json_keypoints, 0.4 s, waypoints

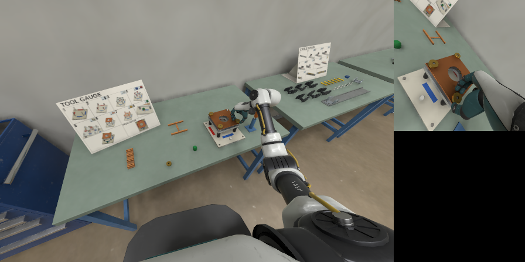R 571 -372 965, 0 -1 -100, 83 55 -1, 29, tips 15 25 124, 24 69 125, 7 69 125, -10 40 65, -21 39 59. Base. Head -12 48. Camera 74 -22 1502, 65 -14 -75, -21 -98 0
{"arm": {"points": [571.0, -370.5, 1084.6, 550.7, -385.8, 964.7, 591.8, -358.6, 964.4], "thumb": [14.9, 24.6, 124.1], "index": [24.0, 68.7, 125.0], "middle": [6.5, 69.0, 125.2], "ring": [-10.0, 39.8, 65.4], "little": [-21.4, 39.3, 59.0]}, "base": [0.0, 0.0, 0.000], "head": [-0.210, 0.838]}

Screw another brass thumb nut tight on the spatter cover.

{"arm": {"points": [570.5, -372.6, 1085.0, 550.7, -386.8, 964.9, 590.5, -358.1, 965.0], "thumb": [14.9, 24.2, 123.6], "index": [24.0, 68.6, 125.0], "middle": [6.6, 68.9, 125.2], "ring": [-10.0, 40.0, 65.1], "little": [-21.1, 39.3, 59.1]}}
